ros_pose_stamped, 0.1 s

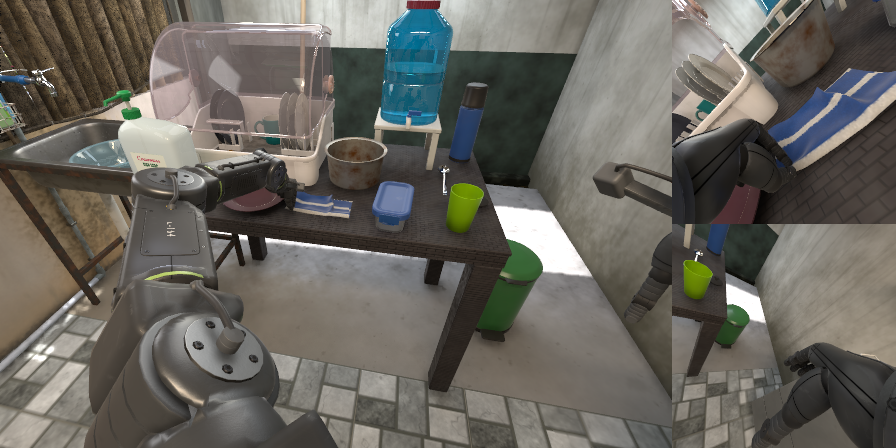R 499 70 254, 0 0 -100, 100 0 0, 81, tips 13 -10 103, 18 89 104, 3 90 105, -11 90 102, -24 88 86. L 411 766 12, 4 4 -100, -71 -71 -6, 0, tips 13 -34 103, 14 -46 104, 5 -37 55, -8 -34 49, -18 -34 44. Camera 101 75 504, 45 67 -60, 83 -56 0
right_pose: {position: {x: 0.4990, y: 0.0702, z: 0.2536}, orientation: {x: -0.707, y: -0.707, z: 0.001, w: 0.000}}
right_gripper: {position: 0.0806}
right_thumb: {thumb_x: 0.0125, thumb_y: -0.0103, thumb_z: 0.1033}
right_index: {index_x: 0.0178, index_y: 0.0890, index_z: 0.1043}
right_middle: {middle_x: 0.0033, middle_y: 0.0896, middle_z: 0.1053}
right_ring: {ring_x: -0.0106, ring_y: 0.0899, ring_z: 0.1022}
right_little: {little_x: -0.0237, little_y: 0.0878, little_z: 0.0858}
left_pose: {position: {x: 0.4108, y: 0.7662, z: 0.0123}, orientation: {x: -0.924, y: 0.382, z: -0.009, w: 0.028}}
left_gripper: {position: 0.0000}
left_thumb: {thumb_x: 0.0130, thumb_y: -0.0337, thumb_z: 0.1034}
left_index: {index_x: 0.0138, index_y: -0.0456, index_z: 0.1041}
left_middle: {middle_x: 0.0053, middle_y: -0.0366, middle_z: 0.0548}
left_ring: {ring_x: -0.0081, ring_y: -0.0338, ring_z: 0.0491}
left_little: {little_x: -0.0178, little_y: -0.0338, little_z: 0.0443}

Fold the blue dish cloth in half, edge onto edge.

right_pose: {position: {x: 0.4991, y: 0.0704, z: 0.2535}, orientation: {x: -0.707, y: -0.707, z: 0.002, w: 0.000}}
left_pose: {position: {x: 0.4114, y: 0.7683, z: 0.0199}, orientation: {x: -0.923, y: 0.377, z: -0.027, w: 0.076}}
left_thumb: {thumb_x: 0.0141, thumb_y: -0.0427, thumb_z: 0.1004}
left_index: {index_x: 0.0158, index_y: -0.0376, index_z: 0.1010}
left_middle: {middle_x: 0.0053, middle_y: -0.0376, middle_z: 0.0532}
left_ring: {ring_x: -0.0081, ring_y: -0.0348, ring_z: 0.0477}
left_little: {little_x: -0.0178, little_y: -0.0348, little_z: 0.0427}
